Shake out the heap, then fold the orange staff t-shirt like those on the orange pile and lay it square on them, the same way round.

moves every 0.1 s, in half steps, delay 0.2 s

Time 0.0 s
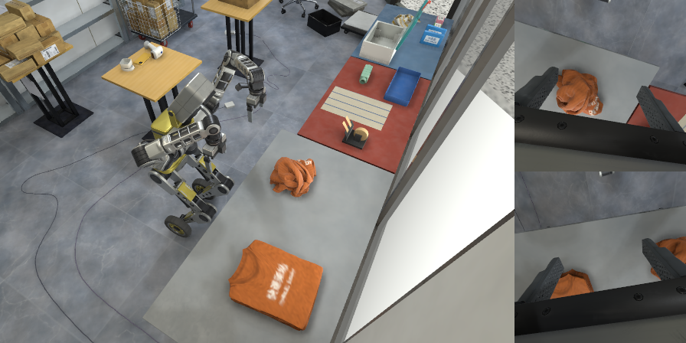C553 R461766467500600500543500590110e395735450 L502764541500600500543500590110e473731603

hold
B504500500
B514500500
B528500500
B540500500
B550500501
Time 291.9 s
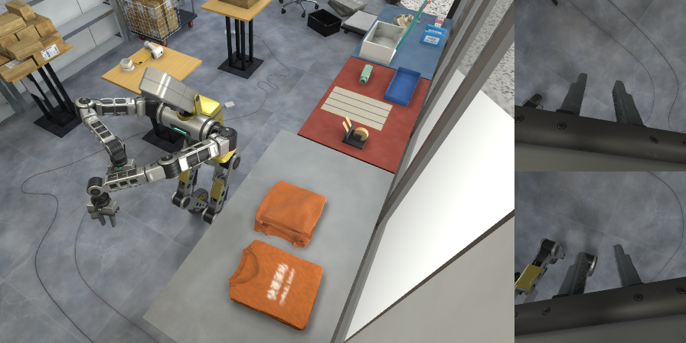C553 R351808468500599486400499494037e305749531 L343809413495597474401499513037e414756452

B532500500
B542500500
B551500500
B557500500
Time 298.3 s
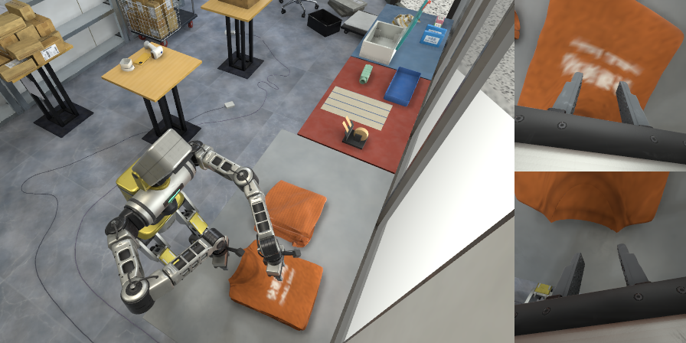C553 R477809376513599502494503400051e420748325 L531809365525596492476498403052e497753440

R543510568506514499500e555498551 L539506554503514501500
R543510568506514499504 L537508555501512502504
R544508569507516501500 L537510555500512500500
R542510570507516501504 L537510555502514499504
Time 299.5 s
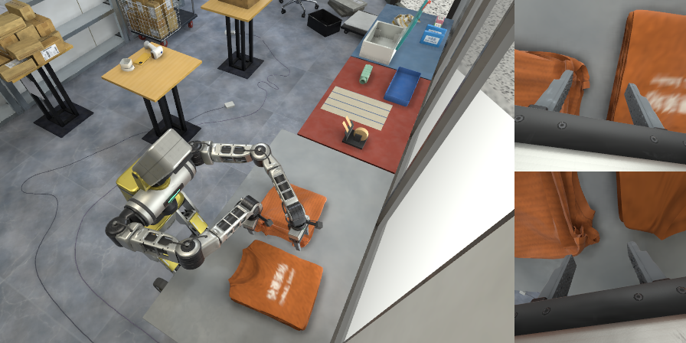C553 R505818422510598515463517409075e450758364 L556819401524596489450502413073e509757472

R521516537505506502500 L517520529502506499500
R514512527504504500500 L513514520502504499500
R507506514 L505508511
R502502504500502500500 L502502504
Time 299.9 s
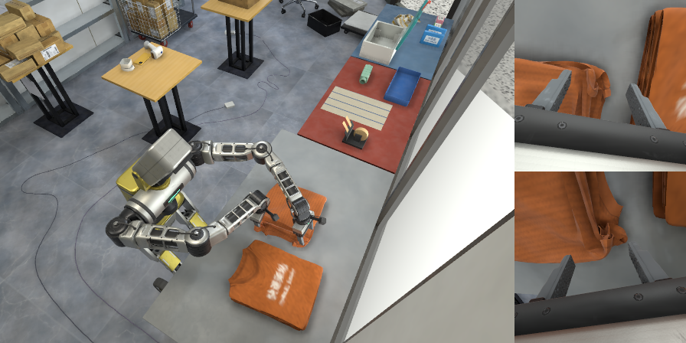C553 R511822432509598519458520412075e453762374 L561824409523597488445503417077e510760476

hold
hold
R501504497 L497504499502500499497
R500510496496500502500 L496510500503498501500
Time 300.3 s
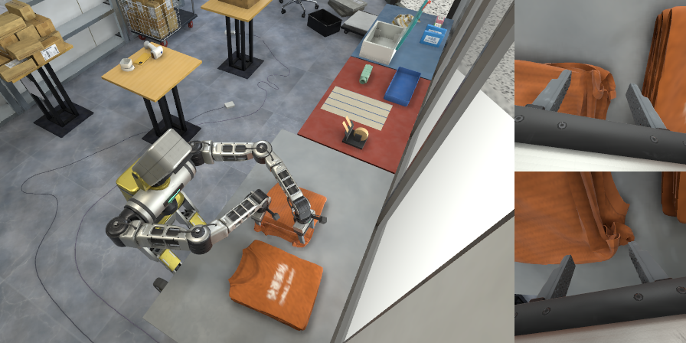C553 R511823433509598519457521412075e453762375 L561825410524597489445504417077e510760476

R498518492495500503500 L495518498504496500496
R498524492495500503496 L495522498506494499490
R497530490493500504500 L495524498506494499500
R496532493493500504500 L496526500505494497500
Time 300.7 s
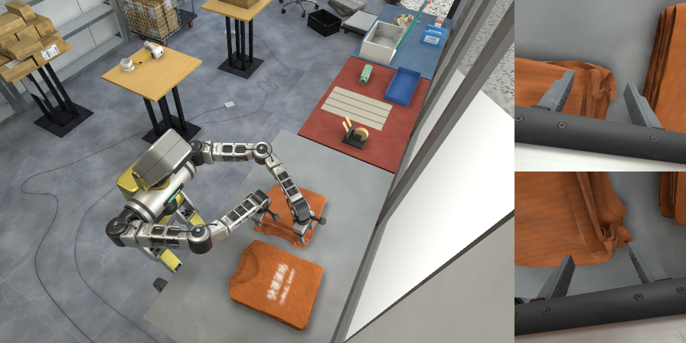C553 R511826432508598516456518412072e453764375 L560828410524597492446506416064e510761474

R497532495494500501500 L496530500505494497500
R499532494496500500500 L496530497
R498532496 L499528498
R500532500 L500530500
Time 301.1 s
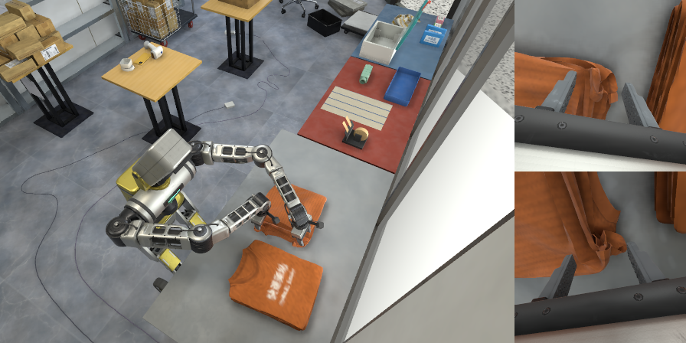C553 R510833430506599511456513411071e453767377 L559834410526597497450510414064e510764472

R500532500 L500530500
R499532498 L499528498e500508487
R500528500 L499526498
R500522500 L500520500
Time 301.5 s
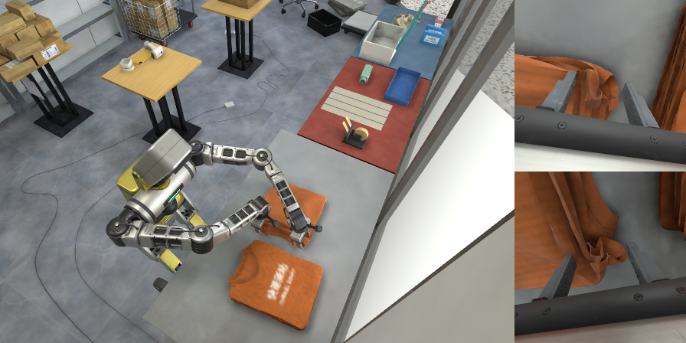C553 R510840430506599511456512411071e453771378 L559840409526597497450510414064e510766470

R500518500 L501516502
R500514500 L500512500
hold
hold
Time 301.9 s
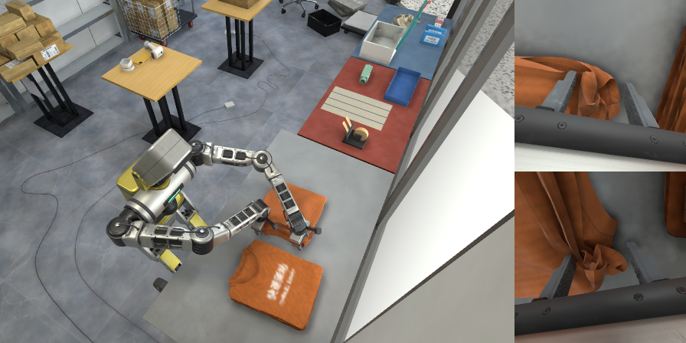C553 R510845430506599511456513411071e453773379 L559844409526597497450510414064e510768469

hold
hold
R499504498498498501490 L500504500500500500490
hold
R499506498499500503500
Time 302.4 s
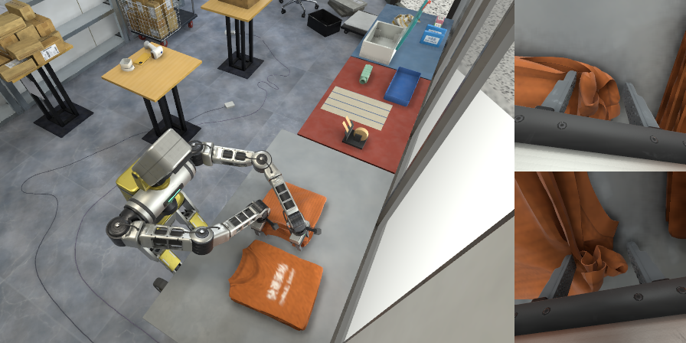C553 R510845430506599512456513411063e453773379 L559845409526596497451511414054e510768469

hold
hold
R499504498498500501490 L499504498499500503493
hold
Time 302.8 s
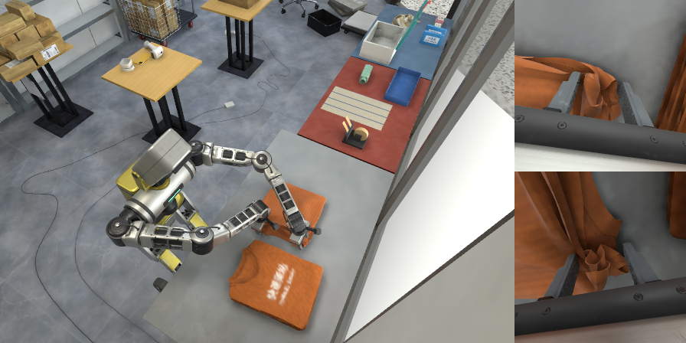C553 R510845430506599512456513411061e453774379 L559845409526596497451511414054e510768469

R498506496 L499506498498500501497
hold
hold
R498506496496500502492 L499504498501502502494
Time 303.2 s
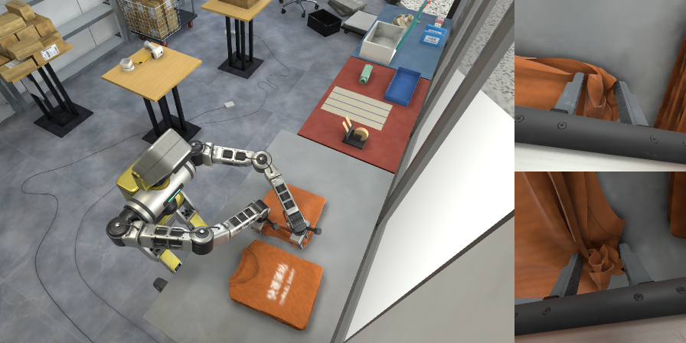C553 R510845430506599512456514411052e453773379 L559845409526596497451511414045e510768469

hold
L499506498498500501500
hold
R498508496498500501490 L499506498498500501492
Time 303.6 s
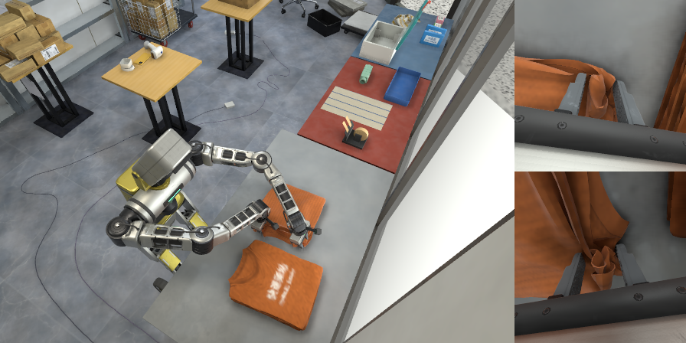C553 R510845430506599512456513411044e453773379 L559845409526597497450511414039e510768469

hold
hold
hold
R500508496496500502490 L497506499501500502492
hold
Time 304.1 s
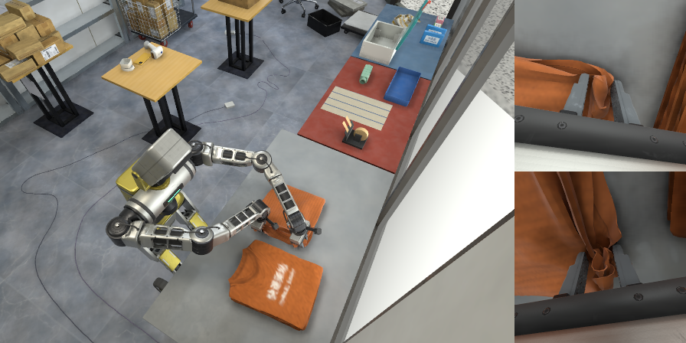C553 R510845430506599512456514411035e453773379 L559844409526596497451511414032e510768469

R498510496
hold
R498508496498500501490 L499508498498500501490
hold
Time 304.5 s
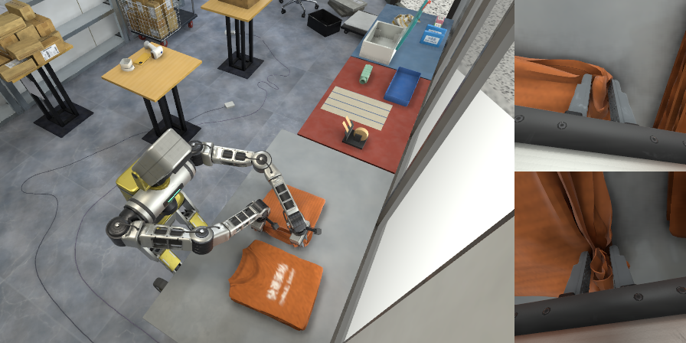C553 R510845430506599512456513411026e453773379 L559844409526597498451511414025e510768469

R499510498
hold
R498510496499500503491 L499508503501500502493
hold
hold
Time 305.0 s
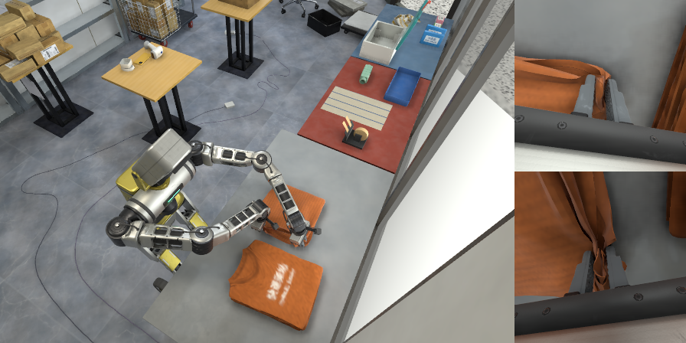C553 R510844430506599512456513411012e453773379 L559844409526596497451511414011e510768469

hold
R498510496496500502494 L499512503501500502494
R498510496496500502494 L499512503501500502494
hold
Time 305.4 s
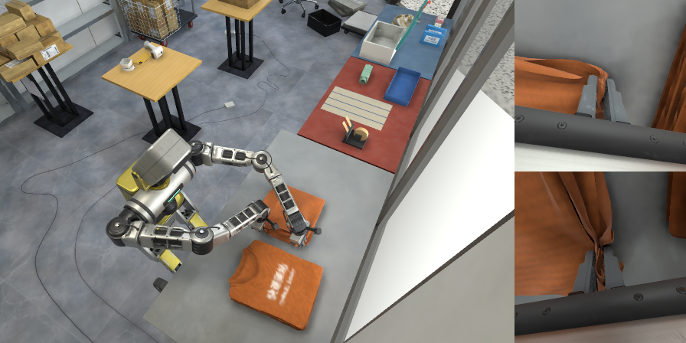C553 R510844430506599512456513411009e453773379 L559844409526596497451511414007e510768469

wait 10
R499504498 L498504501
R499494498 L498496501
R498482501 L501484502
R498472501 L501472502
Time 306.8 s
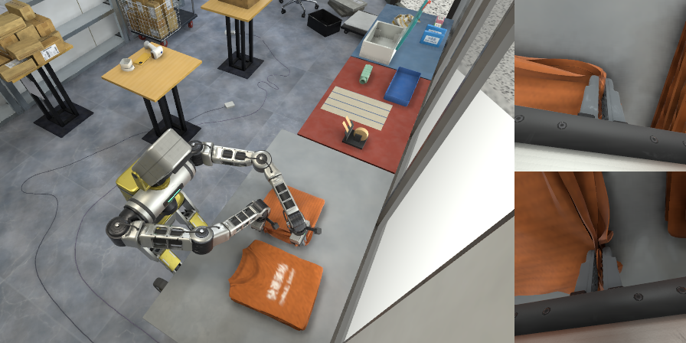C553 R511843430506599511456513411008e453772379 L559843409526597497451511414007e510767469

R501462502 L501462502
R503456501 L501456502
R501454502500500500500 L500454500497502499500
R501454502501500497500 L500456500
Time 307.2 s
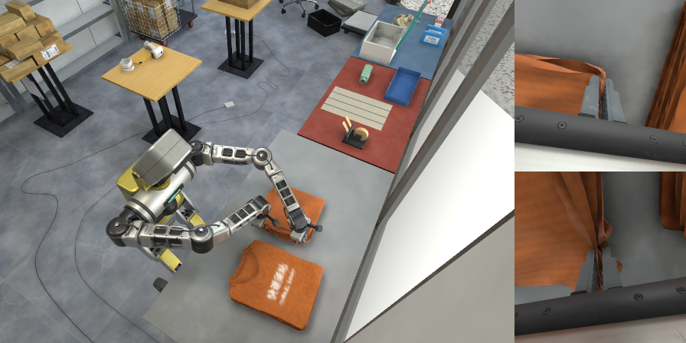C553 R511836430506599511456512411007e454768378 L559835410526597497451511414006e510763471

R502456504 L502456499495502498500
R502456504501500497500 L503456501493502499500
R502454504502500495500 L501456502493502499500
R501456502502500495500 L501456502492502497500
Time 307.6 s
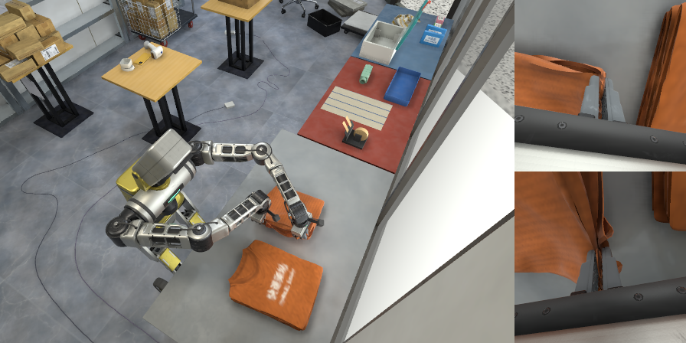C553 R511825431508599511457513411007e453762377 L559825410526596493449508414006e510759475

R500462500502502495500 L501462502495504498500
R499468503 L504468503495502498500
R501476502501500497500 L503476501
R501482502 L501482502497502499500
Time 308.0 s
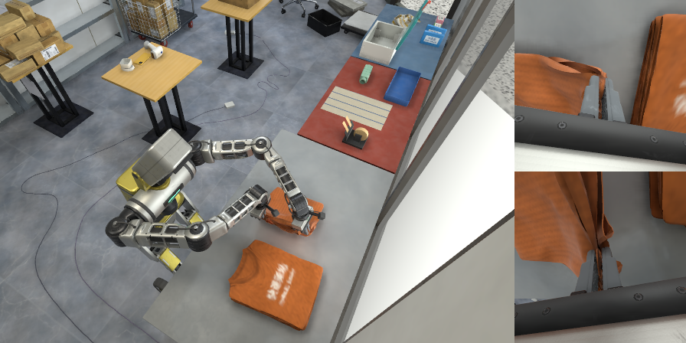C553 R511817431512599512456516411007e453757375 L560817410527595488448504415006e509755479

hold
R500498500 L500498500
hold
hold
